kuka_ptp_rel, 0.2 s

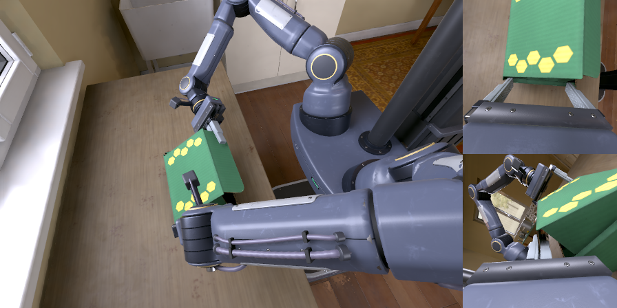R joints 45 56 42 101 28 64 -72, 419 -74 120, -18 98 -8, 58 3 -81, 2. L joints 11 35 16 97 -3 47 -83, 492 117 85, 3 -46 -89, -100 -6 0, 110. Torso joints 480. Base. Camera 460 332 612, -10 -58 -81, -97 24 -5

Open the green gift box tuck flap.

R: PTP_REL {A1 -1.32, A2 -1.57, A3 -0.93, A4 -0.50, A5 2.31, A6 2.10, A7 7.34}
R: GRIP(3.0)
